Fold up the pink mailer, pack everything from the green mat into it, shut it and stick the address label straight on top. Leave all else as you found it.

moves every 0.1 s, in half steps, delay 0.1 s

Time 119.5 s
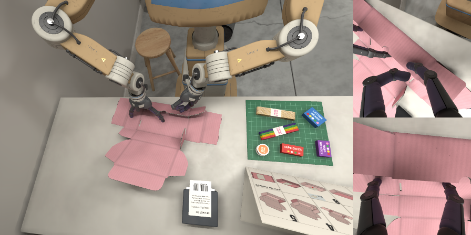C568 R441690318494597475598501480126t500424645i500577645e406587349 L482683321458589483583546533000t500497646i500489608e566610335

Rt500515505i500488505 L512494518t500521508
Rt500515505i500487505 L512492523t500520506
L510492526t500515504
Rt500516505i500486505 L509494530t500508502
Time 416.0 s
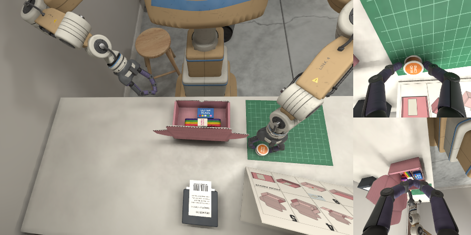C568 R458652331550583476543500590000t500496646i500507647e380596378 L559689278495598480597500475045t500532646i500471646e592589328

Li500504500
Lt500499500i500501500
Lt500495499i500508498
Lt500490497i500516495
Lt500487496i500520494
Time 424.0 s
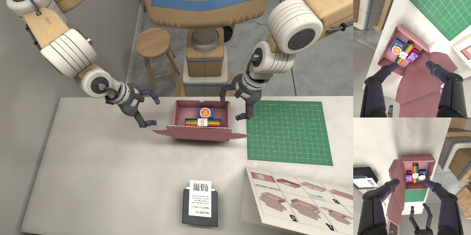C568 R465638303536593501513493599055t500464646i500535647e409570347 L528646305474596493552508415062t500539646i500461646e594562329

R509494475500494504500 L522476475499534502500
R504494476501496503500 L521476476501534503500
R501496477501498503500e549486487 L519476476501534503500
R499500478501498503500 L519480471501534503500
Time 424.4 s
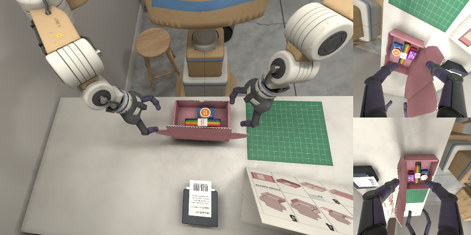C568 R466638297534594504510492599055t500464646i500535647e419566344 L532642300471596500530509405062t500539646i500461646e597560330

R499502478 L519484467498536504500
R499502478499498502500e555496489 L514488458498536504500
R499500478499498502500 L510492452499534502500
R497498481499498502500 L505496450499528502500
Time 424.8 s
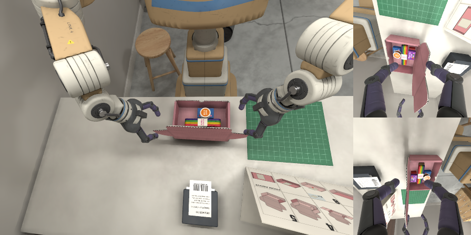C568 R466638292532594506508491599055t500464646i500535647e428565341 L536639292469595507505509401062t500539646i500461646e593558330

R497498488499498502500 L500502454499520502500
R498496495 L499500473497510501500
hold
hold
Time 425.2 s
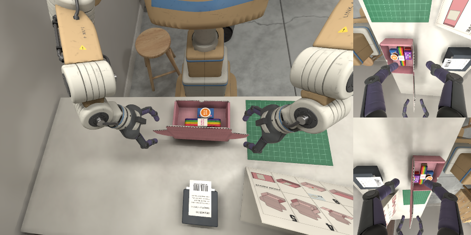C568 R465638288532595506507491599055t500464646i500535647e437564340 L536640284469594511492509401062t500539646i500461646e580560329

L502498505
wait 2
R499500508
R499500513 L499500506
hold
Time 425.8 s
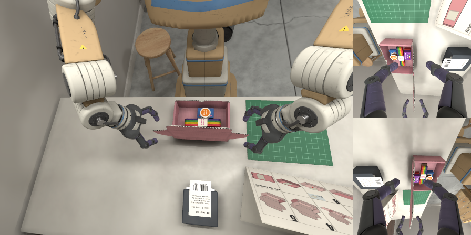C568 R465638288532595506507492599055t500464646i500535647e437564340 L536640284469595510493509401062t500539646i500461646e581560329

L499498506
hold
hold
R500510509t500507500i500493500 L502508505t500493500i500507500
R500522511t500512500i500488500 L502520505t500488500i500512500
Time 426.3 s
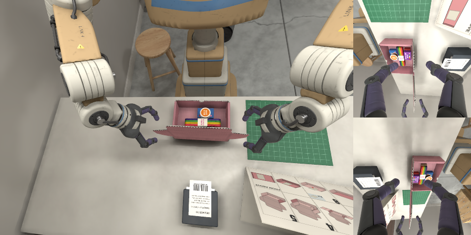C568 R465638289532595506507492599055t500464646i500535647e435564340 L536640284469595510493509401062t500539646i500461646e581560329

R499536513t500512500i500488500 L502534505t500488500i500512500
R497544512t500503500i500494499 L500540504500502500500t500489500i500512500
R496542514t500513496i500479493 L499538506t500497499i500505499
R495530511t500505499i500493498 L499530506t500487496i500520494
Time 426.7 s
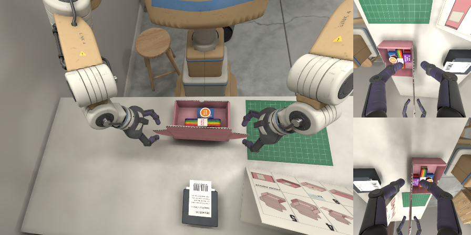C568 R465645290532595506507491599032t500475646i500524647e433568340 L536646284469595511492509401036t500526646i500474646e581564328

R499514508t500514495i500481493 L501514507t500497499i500504499
Rt500496502i500508503 Lt500487497i500518494
Ri500509504 Lt500505503i500495503
L500498504t500495499i500508498
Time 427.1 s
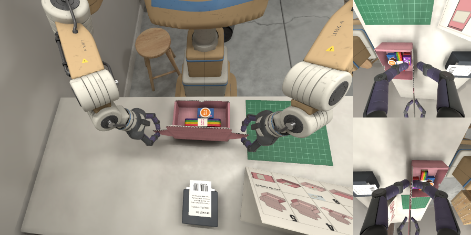C568 R464650291532595506507492599007t500486643i500509642e431571340 L536651284469595511492509401014t500517643i500486643e581566327

Lt500507502i500490504
R499498506
Rt500504500i500495500 Lt500499502i500499503
Lt500497501i500502501
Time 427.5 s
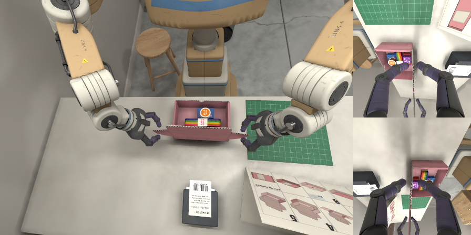C568 R464650290532595506507492599025t500478646i500520647e431571340 L536651284469595511492509401020t500520645i500483645e581566327

Rt500504500i500495500 Lt500496500i500504500
Rt500504500i500495500 Lt500495500i500505500
Rt500504500i500495500 Li500505500
Rt500504500i500495500 Lt500496500i500505500
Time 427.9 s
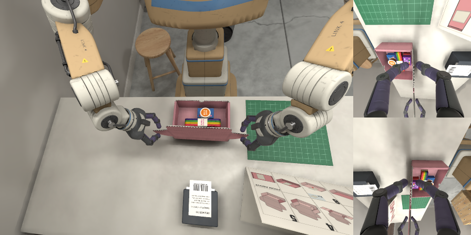C568 R464650291532595506507492599015t500483646i500515647e431571340 L536651284469595511492509401013t500515646i500486647e581566327

Rt500504500i500494500 Lt500495500i500505500
Rt500504500i500495500 Li500505500
Rt500504501i500494500 Lt500495500i500505500
Rt500504500i500498499 Lt500495498i500508497
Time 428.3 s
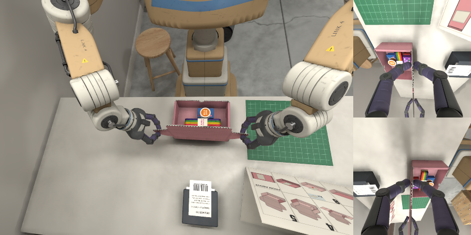C568 R464650291532595506507492599003t500489646i500509647e431571340 L536651284469595511492509401002t500510646i500492647e581566327

Rt500505500i500500499 Lt500484491i500524486
Rt500506497i500489495 Lt500474483i500537472
Rt500517490i500471483 Lt500471480i500541467
Rt500526482i500458469
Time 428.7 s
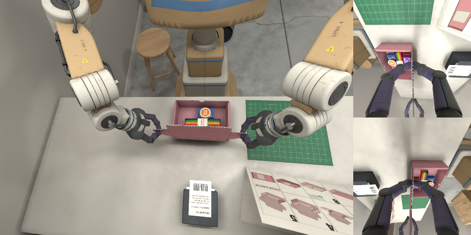C568 R464650290532595506507492599000t500492646i500508647e431571340 L536651284469595511492509401000t500507645i500494646e581567327

Rt500529480i500457466 Lt500472482
Rt500528481
Ri500458467 Li500541468
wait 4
R499496506 L503494503
hold
hold
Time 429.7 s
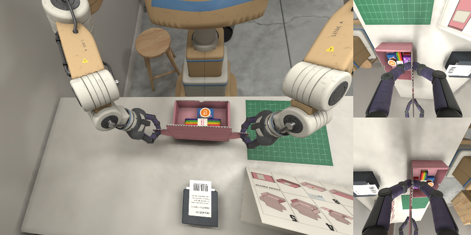C568 R464650291532595506507491599000t500493645i500506646e431571340 L536651284469595511492509401000t500507645i500494646e581566327

hold
R499498506499508502500 L502496505501492498500
R499498506499516502500 L501496507501484498500
R500498509499524502500 L500496509501476498500
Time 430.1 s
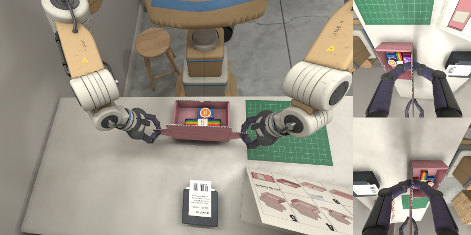C568 R464650290531595505509492599000t500493645i500506646e430571340 L536650284470595511494509401000t500507645i500494646e581566327

R500496511499530502500 L500494509499470497500
R500496511499534502500 L501494507499464497500
R500496509501536503500 L503496508499464497500
R502498510501536503500 L502498510500464496500
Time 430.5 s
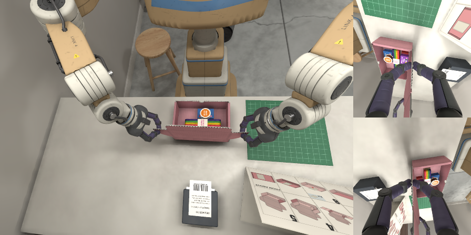C568 R464650291530595499528492596000t500493645i500506646e423572342 L536650285470595504514509401000t500507645i500494646e586566327

R502498512501536503500 L502498510500464496500
R501498513499536502500 L502496512499464497500
R501498513498536504500e484502506 L500496511499464497500
R503498512500536504500 L502496512501464498500e506500501
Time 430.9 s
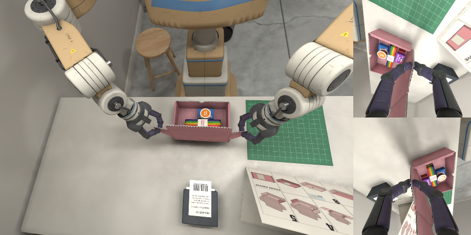C568 R465650292527596492551493585000t500493645i500506646e417574343 L535650286472596497538508408000t500507645i500494646e591567328

R503498512501538503500 L501496513502464496500
R505496513501536503500 L501494513500464496500
R504500515501536503500e504498500 L498500514500464496500
R504496515498536504500 L498496514499464497500
